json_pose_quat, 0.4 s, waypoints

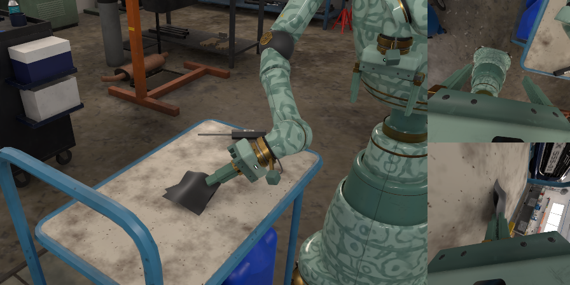R 559 -299 800, 59 -63 -51, 59 -10 80, 3. L 284 -28 968, 0 0 -100, 0 -100 0, 110. Camera 1173 146 1353, -70 -50 -51, -58 81 0
{"right": {"position": [0.559, -0.299, 0.800], "rotation": [0.486, 0.737, 0.461, 0.094], "gripper": 0.003}, "left": {"position": [0.284, -0.028, 0.968], "rotation": [0.000, 1.000, 0.000, 0.000], "gripper": 0.110}}

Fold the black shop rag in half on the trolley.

{"right": {"position": [0.525, -0.294, 0.786], "rotation": [0.455, 0.743, 0.487, 0.056], "gripper": 0.000}}
